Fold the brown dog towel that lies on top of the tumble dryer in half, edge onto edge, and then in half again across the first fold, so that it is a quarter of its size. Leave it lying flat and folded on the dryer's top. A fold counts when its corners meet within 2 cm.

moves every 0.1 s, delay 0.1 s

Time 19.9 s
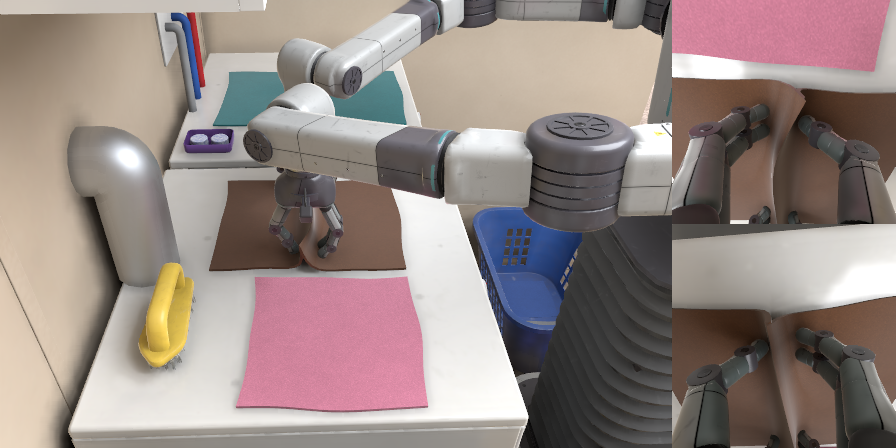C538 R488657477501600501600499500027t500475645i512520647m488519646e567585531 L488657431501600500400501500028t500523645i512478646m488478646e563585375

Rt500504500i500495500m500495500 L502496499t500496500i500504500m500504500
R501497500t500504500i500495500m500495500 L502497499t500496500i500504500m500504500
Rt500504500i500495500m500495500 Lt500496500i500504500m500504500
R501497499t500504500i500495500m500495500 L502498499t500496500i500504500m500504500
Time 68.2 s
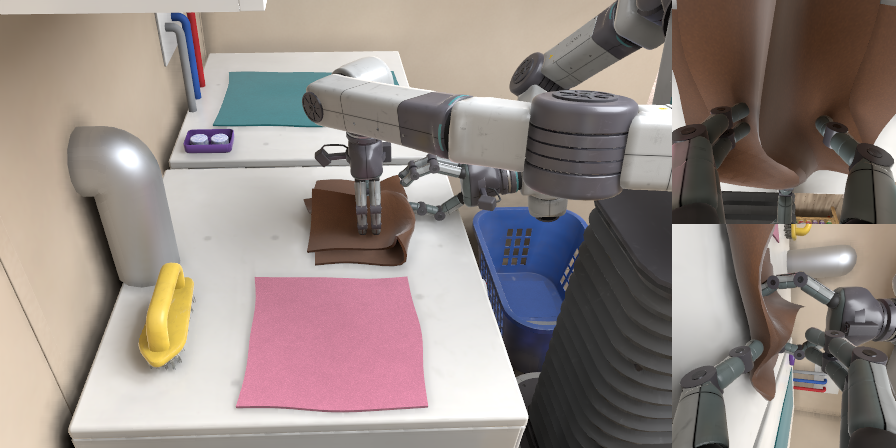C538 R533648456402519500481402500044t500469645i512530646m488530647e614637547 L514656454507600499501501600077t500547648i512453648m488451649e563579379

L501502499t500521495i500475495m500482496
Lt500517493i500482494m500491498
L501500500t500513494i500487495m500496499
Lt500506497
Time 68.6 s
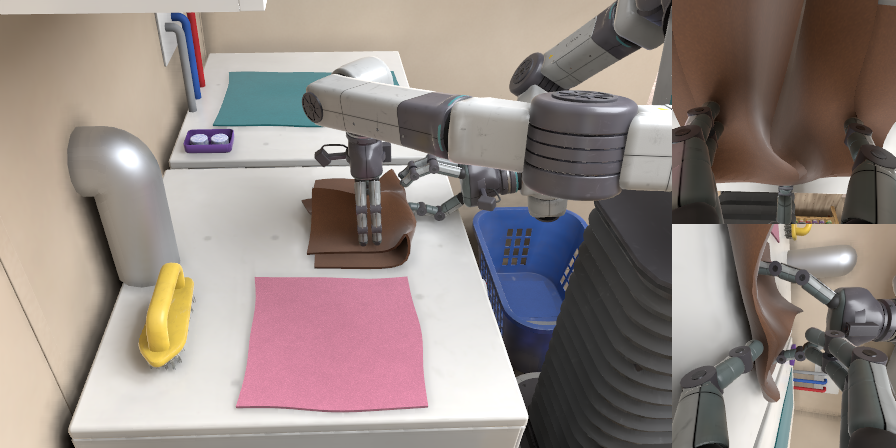C538 R533648456402519500481402500044t500469645i512530646m488530647e614637547 L514656454507600499501501600126t500576645i512423646m488425646e563580379

Lt500499500i500503501
L502498500t500494503i500507503
Lt500494504i500507503m500501501
L501499500t500495503i500505502
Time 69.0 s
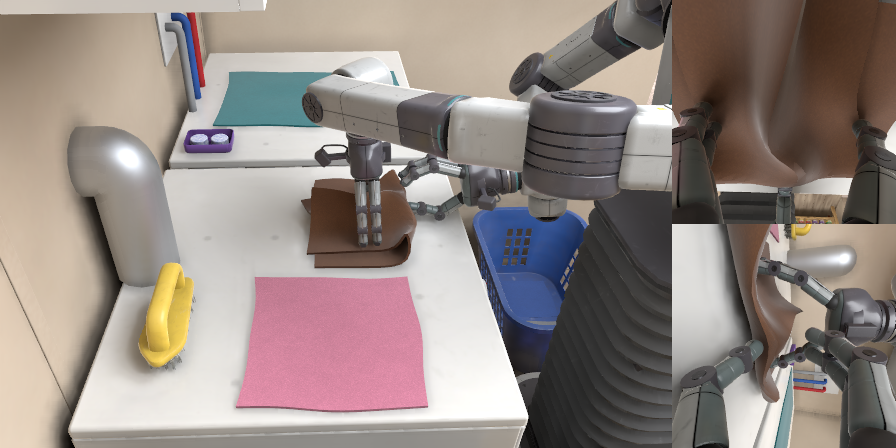C538 R533648456402519500481402500044t500469645i512530646m488530647e614637547 L514657455507600499501501600126t500580643i512421645m488425646e563580379

Lt500496502
Li500503501m500501500
Lt500497501i500503501
L501499500t500497501
Lt500497501i500503501
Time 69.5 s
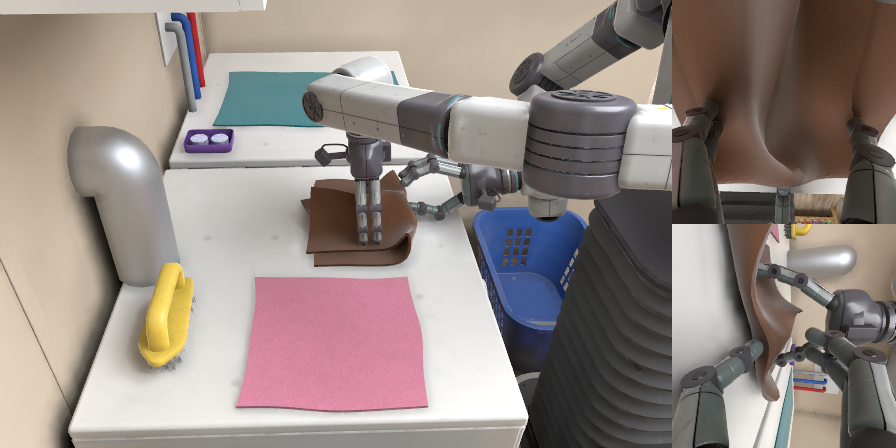C538 R533648456402519500481402500044t500469645i512530646m488530647e614637547 L514656455507600499501501600126t500576645i512425646m488426647e563580380

Lt500497501
hold
L502499500i500502501
hold
L501499500
Lt500499501
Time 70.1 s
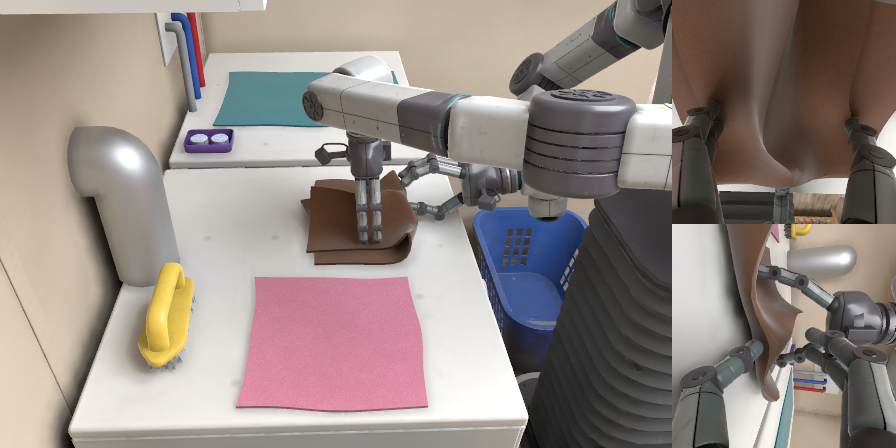C538 R533648456402519500481402500044t500469645i512530646m488530647e614637547 L514656456507600499501501600126t500574646i512426646m488426647e563580380

Li500502501
hold
hold
Li500502501
R501499500500499500500 L502492499500499500500t500495499i500506500m500506500
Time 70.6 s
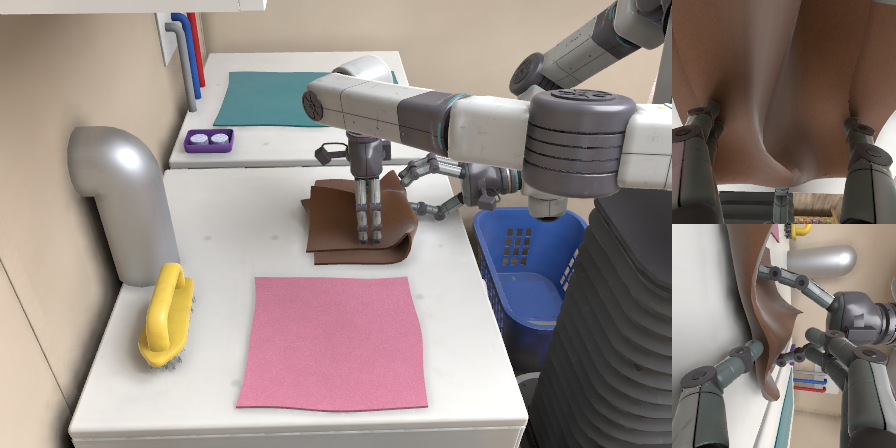C538 R533648456402519500481402500044t500469645i512530646m488530647e614637547 L514656456507600499501501600126t500574646i512426647m488426647e563580380

R501498501500497499500 L502479497500498501500t500490499i500511500m500511500
R500498502501495497500 L502469492500494501500t500490499i500511499m500511500
R500498503501493496500 L503465487501488502500t500491499i500510499m500511499
R500498503501491496500 L505469482502485503500t500493500i500511500m500511500
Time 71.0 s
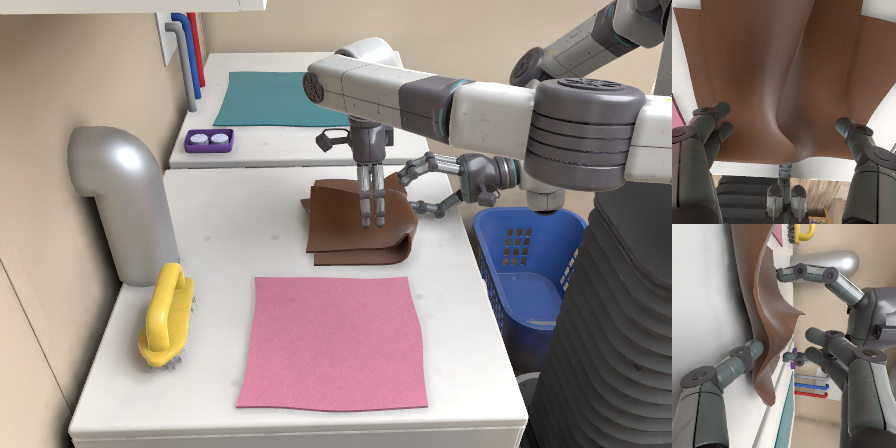C538 R532648457403522495478403498044t500469645i512530646m488530647e614635549 L515647454506600500494501600108t500563646i512438647m488438647e563576377

R499498503501490495500 L507477480503483503500t500494500i500512500m500511500
R499498504501490495500 L508483480505482503500t500494500i500512500m500512500
R499498505501490495500 L509487480506482503500t500493500i500512500m500512500
R499499504501490495500 L509490482506483503500t500493500i500512500m500512500
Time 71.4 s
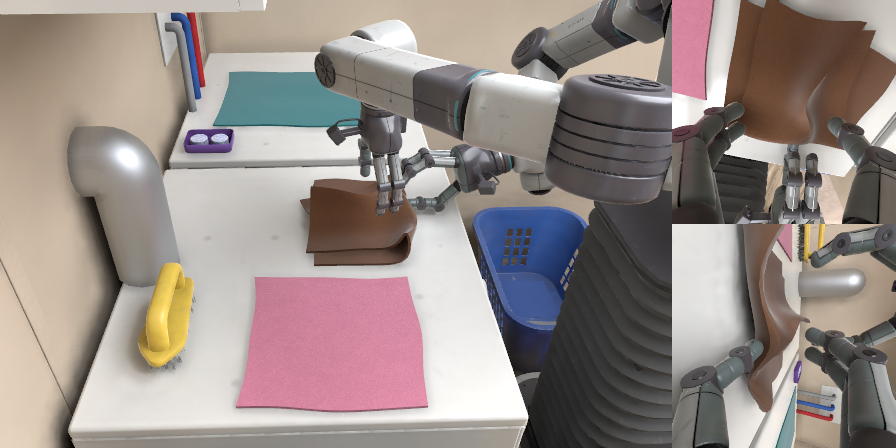C538 R532648458406529481471404494044t500469645i512530646m488530647e616627558 L517638446500600506469494595085t500555646i512452647m488452647e562568362

R499498504501491495500 L510491483506483504500t500492500i500512500m500512500
R499498503501493496500 L510492485506483504500t500491500i500510500m500510500
R500498502501494497500 L510493487506483504500t500491500i500505500m500505500
R501499501501496498500 L511496490506484505500t500491500i500503500m500503500
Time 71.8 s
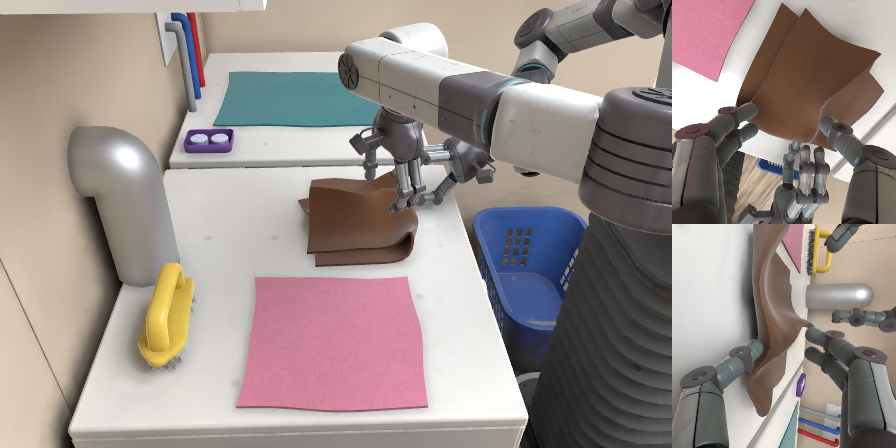C538 R531648460411536471466407488044t500469645i512530646m488530647e618619564 L521635440491599514446483583062t500545646i512466647m488466647e565565348

R501499501500498499500 L511498493506483505500t500490500i500502500m500502500e507491482
L512500496505483505500t500491499i500509499m500509499
L513501498505484506500t500499500i500501500m500501500
L515503498505484507500t500497500i500501500m500501500
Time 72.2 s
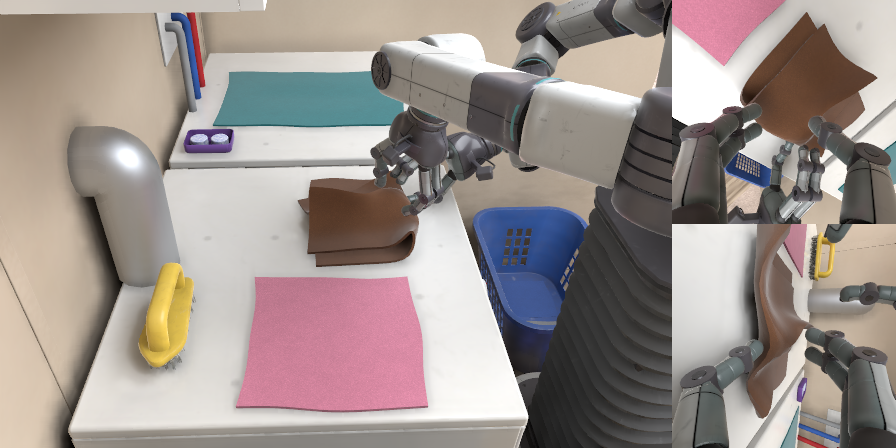C538 R531648460413537468465407487044t500469645i512530646m488530647e618617566 L526635437477595519428470563046t500534645i512471646m488471646e568560338

L516505498505483507500t500499500i500497500m500497500
L516506499505483508500
L515507499504484508500
L515508499504484508500
